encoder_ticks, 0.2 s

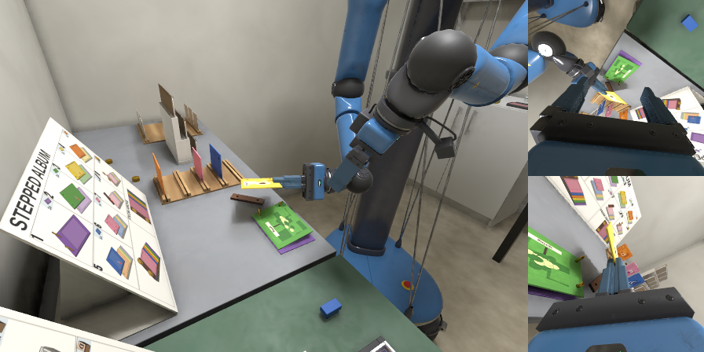R joints -9 -18 79 -94 -84 -130, 321 -403 92, 27 -96 0, -34 -10 94, 2. L joints -42 41 62 25 -100 -71, 451 -250 216, -27 -33 -91, 87 -49 -8, 94. Torso joints 732. Base. Camera 917 -334 458, -85 -15 -50, -18 98 2
1950,1844,2944,984,1095,569,2,1566,2512,2752,2337,910,1238,94,732,0,0,2048

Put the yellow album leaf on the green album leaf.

1910,1831,2905,915,1165,520,0,1566,2512,2751,2337,910,1238,94,732,0,0,2048
